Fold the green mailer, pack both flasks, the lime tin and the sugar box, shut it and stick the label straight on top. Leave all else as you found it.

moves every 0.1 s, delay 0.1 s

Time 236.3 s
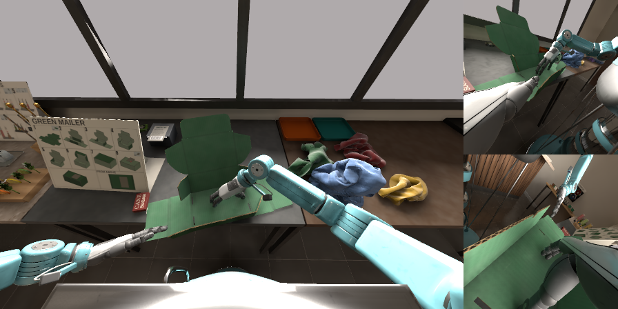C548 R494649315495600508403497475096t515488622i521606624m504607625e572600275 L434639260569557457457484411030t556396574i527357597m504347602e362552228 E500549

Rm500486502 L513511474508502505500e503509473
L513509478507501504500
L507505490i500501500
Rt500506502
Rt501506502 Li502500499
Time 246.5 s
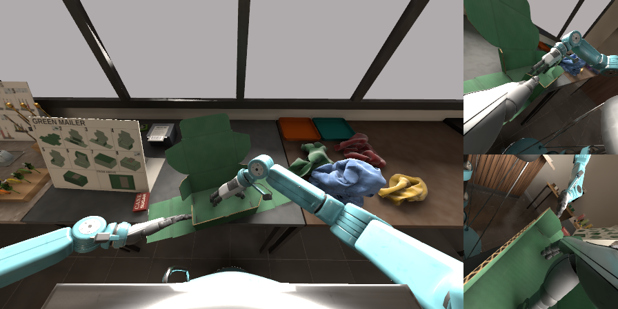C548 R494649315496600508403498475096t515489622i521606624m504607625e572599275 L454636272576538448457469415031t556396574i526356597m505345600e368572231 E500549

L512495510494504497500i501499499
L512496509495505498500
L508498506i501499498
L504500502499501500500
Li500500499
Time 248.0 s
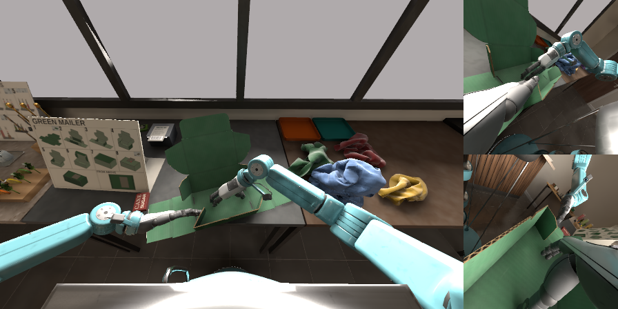C548 R494649315496600508403498475096t515489622i521606624m504607625e572599275 L460633276574529440451463421030t556396574i527357597m504347601e372578236 E500549

Lm500502502
Lm500501502
Lm500500501
Lm500500501
Lm500500499
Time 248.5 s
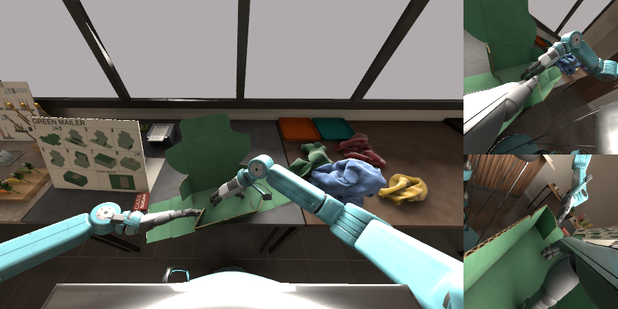C548 R494649315496600508403498475096t515489622i521606624m504607625e572599275 L460633276574529440451463421030t556396574i527357597m504347602e372578236 E500549

Lm500503503
Rm501492503 Lm500502501
Lm500500499
Lm500499499
Lm500499500
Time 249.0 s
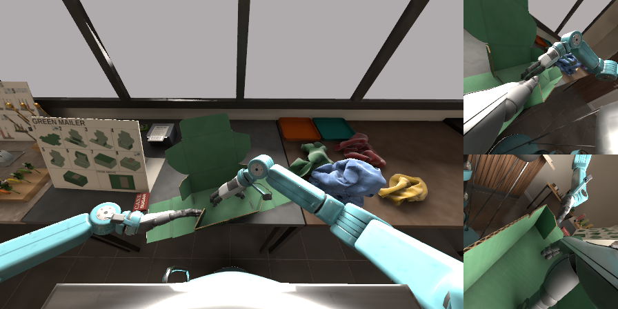C548 R493649315495600508403498475096t515489622i521606624m504607625e572599275 L460633276574529440451463421029t556396574i527357597m504348603e372578236 E500549

Lm500501501
Lm500501500
Lm500499498
Rm501492502 Lm500499499
hold
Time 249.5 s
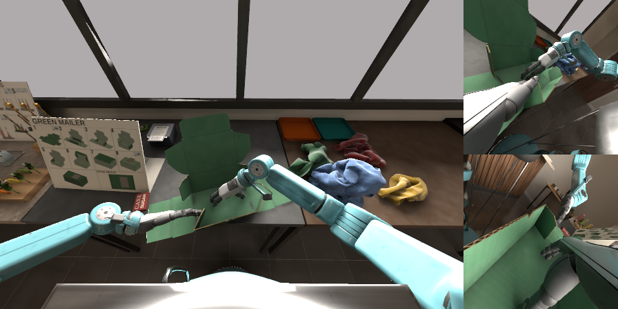C548 R493649315495600508403498475096t515489622i521606624m504607626e572599275 L460633276574529440451463421030t556396574i527357597m504346601e372578236 E500549

Lm500501501
hold
Lm500501501
L497501500501500500500m500501502
Rm501492501 L488503495505500502500
L478505490509500503500
L474505487512500504500
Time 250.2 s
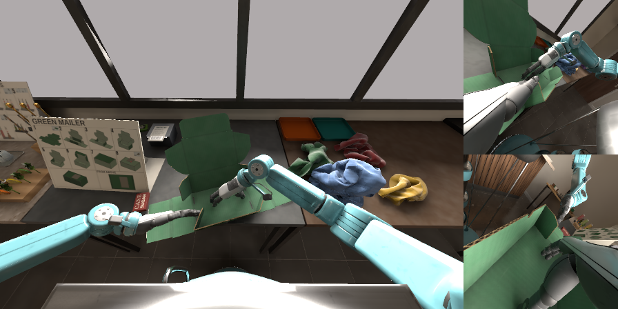C548 R493649315495600508403498475096t515489622i521606624m504606625e572599275 L457634274574533442452466419030t556396574i527357597m504347602e369574233 E500549

L473505487512500504500
L473505487512500504500m500499499
L473506487512500504500
L478509487513501504500
L483511488514501504500
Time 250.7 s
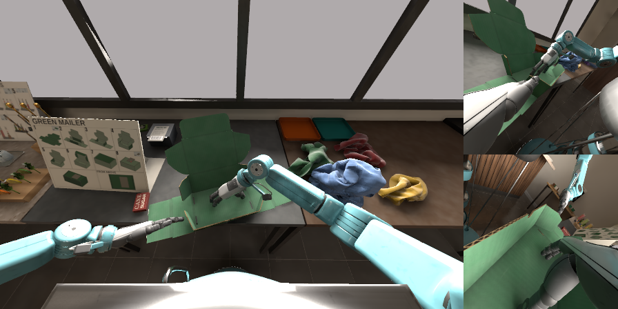C548 R493649315496600508403498475096t515488622i521606624m504606625e572599275 L442637268571551452454482413030t556396574i527357597m504346602e365562227 E500549

L486512488514502505500
Rm502492502 L488512487514502505500
Rm502492502 L489512487514502504500e501498483
Rm502492503 L490513487515502504500
L491513487515502505500e506508469
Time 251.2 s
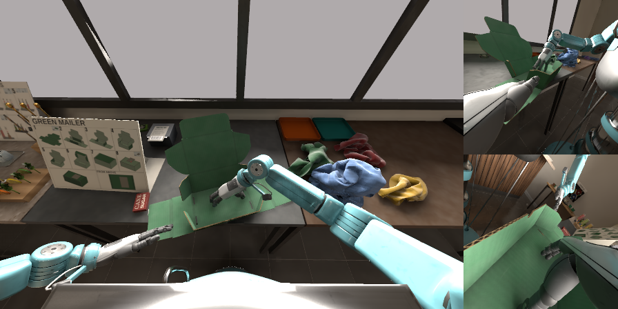C548 R493650315496600508403498475096t516488622i521606624m504606625e572599275 L435644261565568465452501412030t556396574i527357597m504346602e365560219 E500549

L492514487514501506500
L497516486514500506500e514515461
L502517487514500506500e520519459
L505518487514500506500
Rm501492502 L506518487514499506500
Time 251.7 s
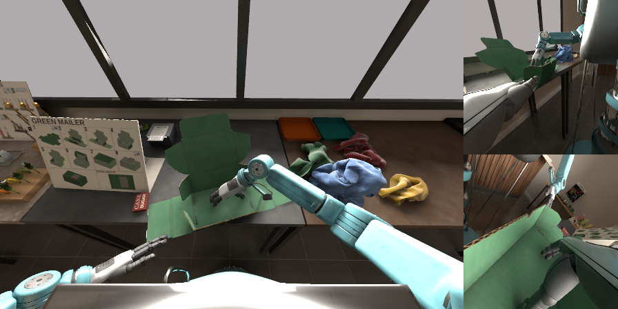C548 R494649315495600508403498475096t516489622i521606624m504606625e572599275 L433651255558580483451517415030t556396574i527357597m504346602e371566203 E500549

L505518487514499505500
L503518489514499505500
L504522495513499506500
L505526500513499507500
L506529505513499507500e532528490
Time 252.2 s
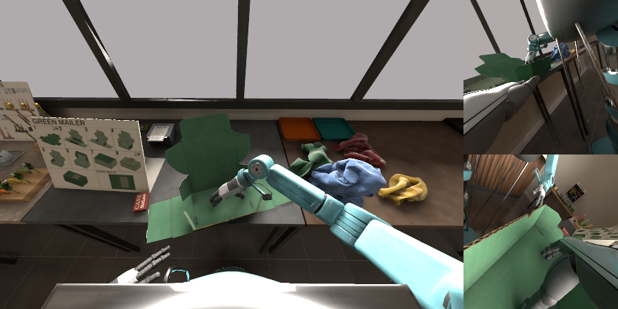C548 R493649315495600508403498475096t516489622i521606624m504606625e572599275 L435662250549587505449533421030t556396574i527357597m504346602e386576185 E500549

L506526506512499506500
L504516505507499503500
hold
hold
hold
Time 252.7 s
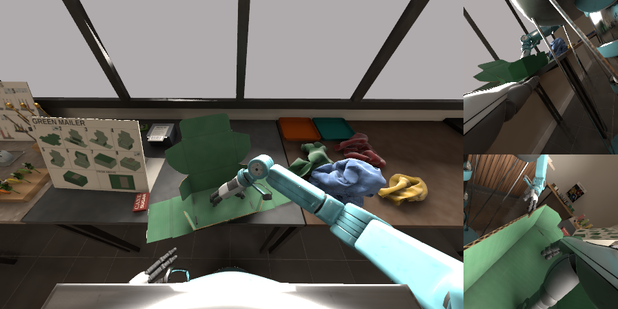C548 R493649315495600508403498475096t516489622i521606624m504606625e572599275 L437672252542588521448542426030t556396574i527357597m504346602e398586182 E500549

L500500510
L500501520
L500501524
L500501522
L499501522e491506516
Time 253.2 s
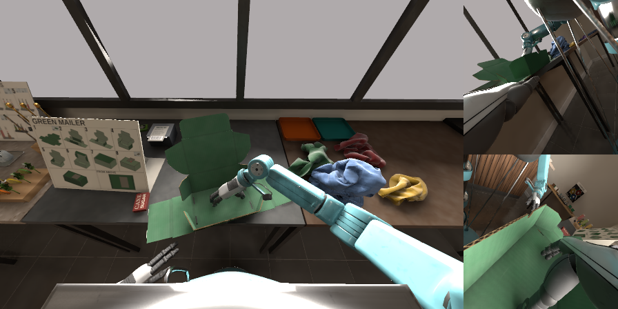C548 R493649315495600508403498475096t516489622i521606624m504606625e572599275 L437672260542588520448542426030t556396574i527357597m504346602e396589187 E500549

L499501522
L499500515
hold
hold
Rm501492501
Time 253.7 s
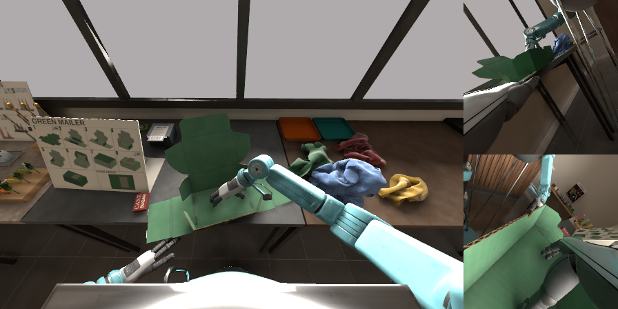C548 R493649315495600508403498475096t516489622i521606624m504606625e572599275 L437672267542588520448542426030t556396574i527357597m504346602e393591192 E500549

L500497501
L500492501
L499489500500500501500
L498487499m500501500
Rm501492502 L498486500499500501500
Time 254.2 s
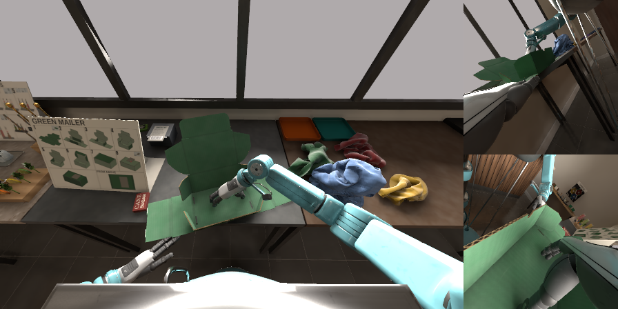C548 R493649315496600508403498475096t516488622i521606624m504606625e572599275 L437669267541589520447541426030t556396574i527357597m504347602e392589191 E500549

L500486500498500501500m500500499
L500486502498500501500
Rm501492503 L501487502498501501500m500498498
L500487504498502501500m500498498
L500487505497503500500
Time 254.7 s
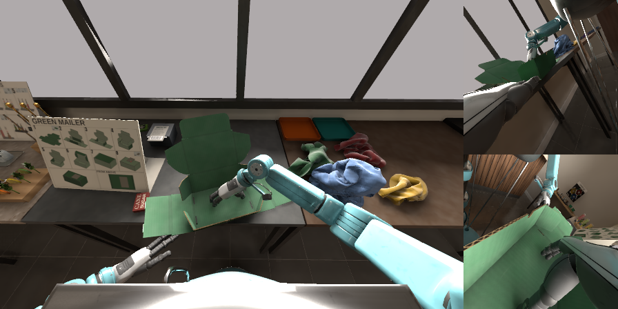C548 R493649315496600508403498475096t516489622i521606624m504606625e572599275 L436661267539591516445537425029t556396574i527359599m505347602e384581193 E500549

L499488507497504500500i499498497
L499488509497504500500i499497497
L500487509496504500500m500500501
L500488508496504500500i499495495e480483527
Rm502493502 L500488509496505500500i499496495
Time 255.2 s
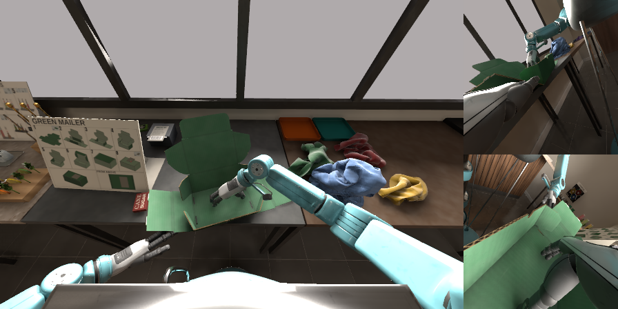C548 R493649315496600508403498475096t516489622i521606624m504606625e572599275 L436655269539592508440532427029t556396574i526358599m505346601e376575201 E500549

L499489510496505500500i500496495
L500489510496505500500
L501490511496505500500
L501491512496505500500i501497496
L501491512495505500500
